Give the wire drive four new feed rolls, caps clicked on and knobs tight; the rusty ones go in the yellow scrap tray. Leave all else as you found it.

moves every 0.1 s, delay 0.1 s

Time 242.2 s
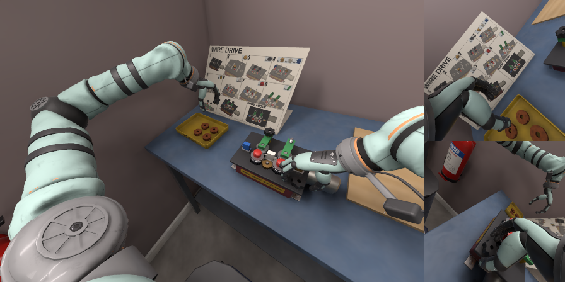C545 R542590293500600501419499559043t512511604i520568605m506566605e614553230 L490574367500600501427500431048t513491605i520430605m505430606e407542319

Rm498503500
Rm498504501
Rt500505500i500495500m499497501
hold
Ri500495500m499495500
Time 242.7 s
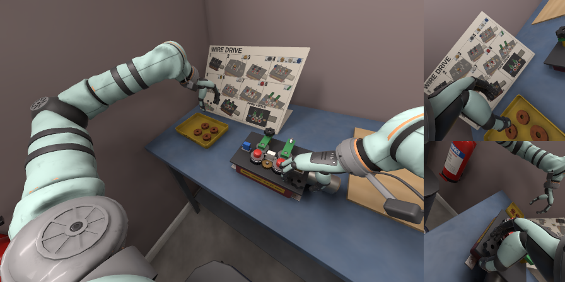C545 R542590293500600501419499559042t512511604i520567605m506565605e614554230 L490574367500600501427500431048t513491605i520430605m505430606e407542319

Rt500504500i500495500m499495500
Rt500504500i500495500m499495500
Ri500495500m500496500
Rt500503500i500495500m500495500
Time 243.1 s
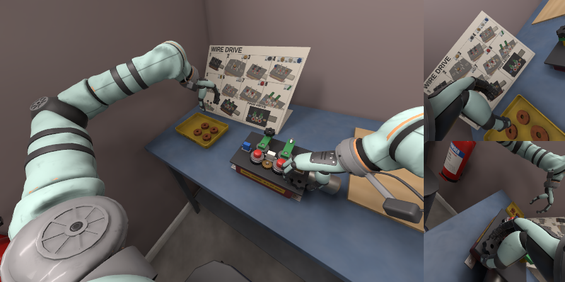C546 R542590293500600500419500559030t513517604i520560605m505558605e614553230 L490574367500600500427500431048t513491605i520430605m505430606e407542318

Rt500499500i500495500m500500501
R500497499i500495500m500501500
R500495499t500502500i500499500m500498499
R500491498t501512498i500497499m500494498
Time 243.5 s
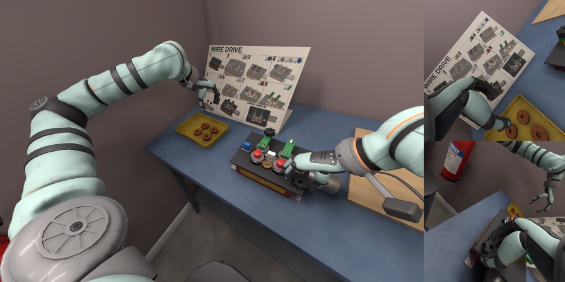C546 R542590293500600500420500559027t512516604i520555606m505556606e614553230 L490574367500600500427500431048t513491605i520430605m505430606e407542318

R500488498t501514498i499497499m500493498
R500484499t501511498m500495499
R500481499t501512498i499495499m499494498
R501480502500499500500t501513497i499493498m499493497
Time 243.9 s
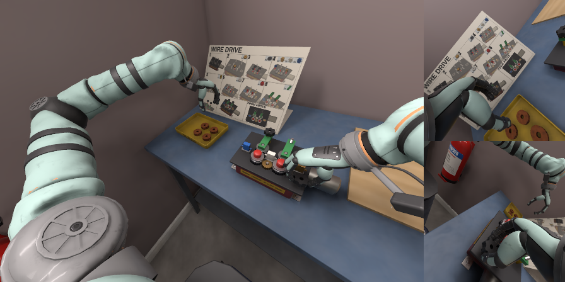C546 R542585293500600500420500559024t513519604i520556606m506555605e613550230 L490574367500600501427500431048t513491605i520430605m505430606e407542318

R502480509500497500500t501514497
R503482518500494500500t501516496i499491497m500491497
R505484529500491500500t501517496
R507487536500490500500t501519495i499490497m500490497
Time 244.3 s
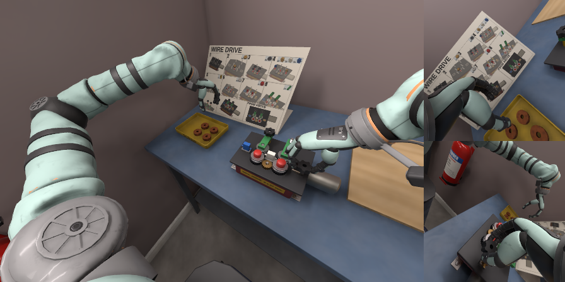C546 R543577298500600500417500555023t513519604i520555605m505554605e611546234 L490574367500600501427500431048t513491605i520430605m505430606e407542319

R508490538501490500500t501521494i499490497m500490496
R508493536501491499500
R506497531500491499500
R505501524501492500500m499490496
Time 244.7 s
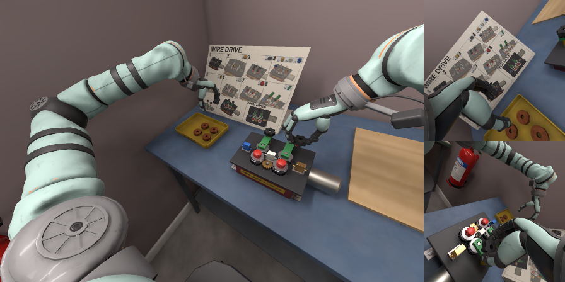C546 R546573314500600499409500542022t513519604i520555605m506554605e602547245 L490574366500600500427500431048t513491605i520430605m505430606e407542318

R504505516501494500500
R503506508501496499500
R501506502
R500504499
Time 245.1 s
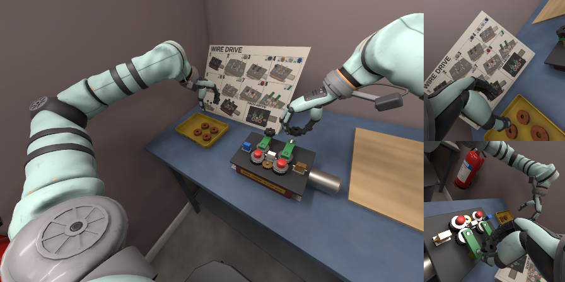C546 R548575323500600499405501532022t513519604i520555605m505554605e595548251 L490574366500600501427500431048t513491605i520430605m505430606e407542318

R500501498
hold
hold
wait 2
R500500497500499500500
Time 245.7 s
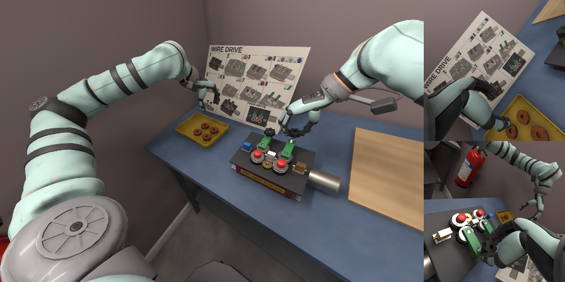C546 R548577323501600500405501532022t513519604i520555605m505554605e595549252 L490574366500600501427500431048t513491605i520430605m505430606e407542318

R499501496500499501500
R499502497
R500503498
R500504498
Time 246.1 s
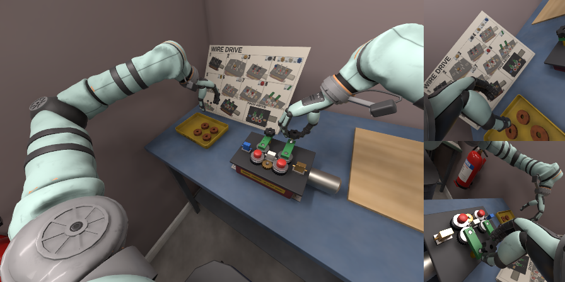C546 R548578323500600500405500532022t513519604i520555605m505554605e595550251 L490574366500600500427500431048t513491605i520430605m505430606e407542318

R500503498
R500501498
hold
hold
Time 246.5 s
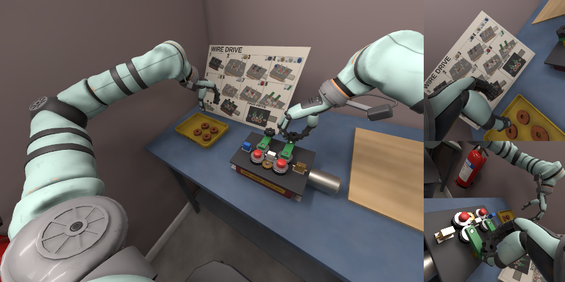C546 R547580322500600500405500531022t512519604i520555605m505554605e596551251 L490574366500600500427500431048t513491605i520430605m505430606e407542318

R501502499
R501505499500503500500
R500503498500522500500
R501500498500543499500
